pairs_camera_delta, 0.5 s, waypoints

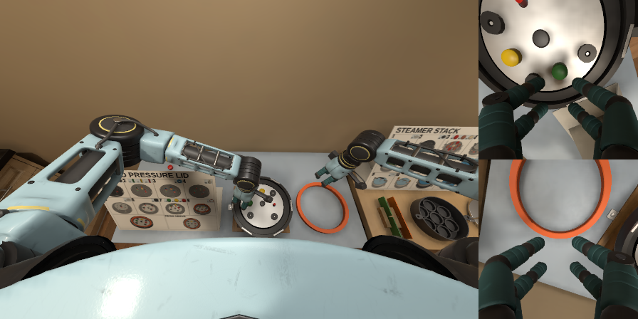R 339 72 620, 0 49 87, -91 36 -20, 32, tips 18 -24 131, 19 24 131, -19 23 131, -19 -23 131. L 24 144 616, 0 50 87, -52 74 -42, 32, tips 18 24 131, 19 -24 131, -19 -21 131, -19 21 131. Base. Head 0 60. Camera 731, 0 -49 -87

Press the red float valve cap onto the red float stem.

R: position x=+0 y=+0 z=+0 rotation rx=+0.0 ry=+0.1 rz=+0.0 grip=-1 thumb thumb_x=+0 thumb_y=+0 thumb_z=+0 index index_x=+0 index_y=+1 index_z=+0 middle middle_x=+0 middle_y=-1 middle_z=+0 ring ring_x=+0 ring_y=+1 ring_z=+0 | L: position x=-106 y=-99 z=+66 rotation rx=+1.1 ry=-19.6 rz=-25.5 grip=+2 thumb thumb_x=+0 thumb_y=+1 thumb_z=+0 index index_x=+0 index_y=-1 index_z=+0 middle middle_x=+0 middle_y=-4 middle_z=+0 ring ring_x=+0 ring_y=+3 ring_z=+0 | base forward=+0 left=+0 turn_left=+0.0
